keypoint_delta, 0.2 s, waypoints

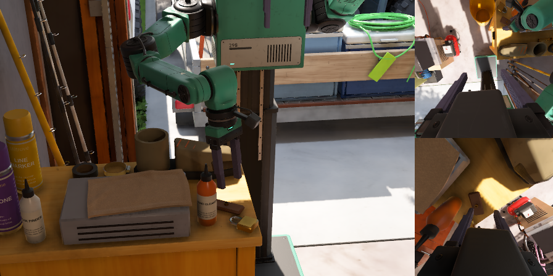R 39 708 1160, 10 99 -9, 66 0 75, 47. L 175 392 1324, 0 100 0, -100 0 -9, 80. Camera 1695, -1 46 89, 100 2 0

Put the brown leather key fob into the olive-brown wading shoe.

R474511495522498493503498507 L500500500501500500501500500
